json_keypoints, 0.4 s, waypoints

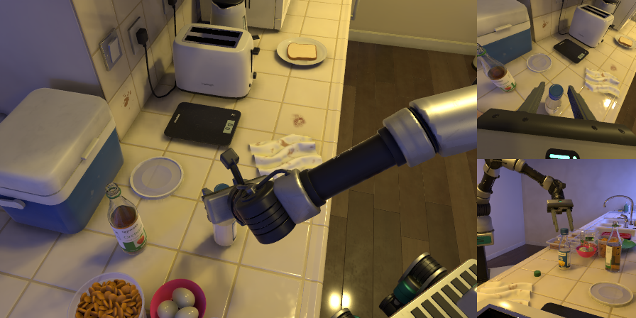R 416 -517 201, -10 -72 -68, -99 14 0, 59. Camera 639 -72 853, -34 -57 -75, -86 52 -1
{"arm": {"points": [428.5, -429.9, 282.4, 455.2, -522.5, 200.6, 376.7, -511.3, 200.8]}}

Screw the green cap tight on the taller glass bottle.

{"arm": {"points": [423.3, -458.1, 328.4, 455.0, -518.2, 221.8, 376.2, -509.2, 222.8]}}
